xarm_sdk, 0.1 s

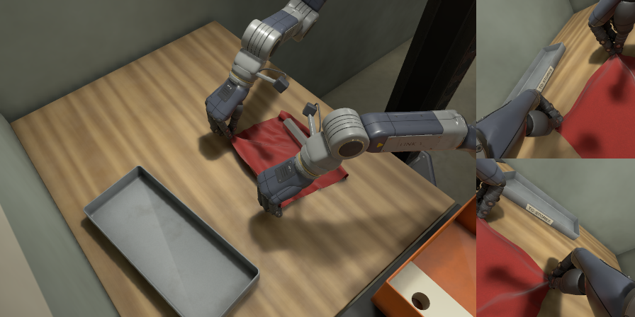R 616 -103 857, 0 1 -100, 100 0 0, 0, tips 15 42 126, 22 51 126, 4 50 126, -13 47 122, -28 49 109. L 647 109 857, -1 1 -100, -90 44 1, 0, tips 13 -48 123, 21 -52 126, 3 -50 127, -13 -47 121, -27 -49 109. Base. Camera 927 405 1574, -32 -49 -81, -80 60 -5
right.set_servo_cartesian([616.2, -103.2, 857.4, -179.8, -0.3, 89.9])
right.set_gripper_position(0)
right.move_thumb(14.5, 41.7, 125.7)
right.move_index(21.6, 50.8, 125.8)
right.move_middle(3.6, 50.3, 126.3)
right.move_ring(-12.6, 47.1, 122.0)
right.move_little(-27.6, 48.8, 108.9)
left.set_servo_cartesian([647.3, 109.3, 856.7, 179.4, 0.3, -116.3])
left.set_gripper_position(0)
left.move_thumb(13.4, -47.9, 123.5)
left.move_index(21.3, -51.5, 126.0)
left.move_middle(2.6, -50.4, 126.7)
left.move_ring(-12.7, -46.8, 121.2)
left.move_little(-27.2, -48.6, 109.2)
base.move(0.0, 0.0, 0.0)

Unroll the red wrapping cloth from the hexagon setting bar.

right.set_servo_cartesian([616.5, -104.3, 856.7, -179.9, -0.2, 89.8])
right.move_thumb(19.1, 80.7, 106.1)
right.move_index(18.6, 29.0, 115.2)
right.move_middle(4.9, 38.6, 120.1)
right.move_ring(-12.6, 47.9, 122.0)
right.move_little(-27.5, 49.3, 108.9)
left.set_servo_cartesian([648.1, 110.4, 855.9, 179.4, 0.3, -116.2])
left.move_thumb(19.2, -77.8, 106.3)
left.move_index(19.1, -31.8, 116.9)
left.move_middle(4.7, -39.9, 120.6)
left.move_ring(-12.7, -47.4, 121.1)
left.move_little(-27.5, -49.2, 109.2)
base.move(0.1, 0.0, 0.0)
